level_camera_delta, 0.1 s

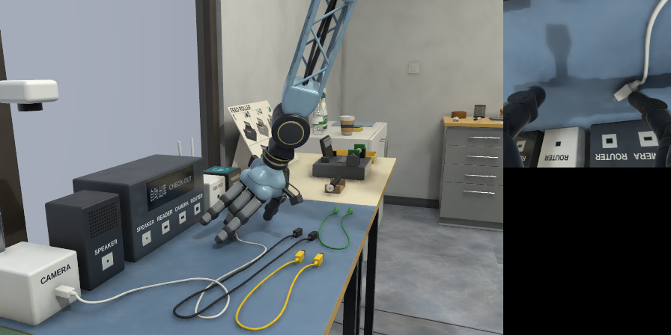R -8 349 1017, -32 88 35, -73 1 -69, 102, tips 0 -64 176, 30 122 159, 0 62 178, -30 123 158. Camera 382, 0 21 98, 100 1 0

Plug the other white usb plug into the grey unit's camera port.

R500500500500500500499t500500500i500503497m500499501r500502499
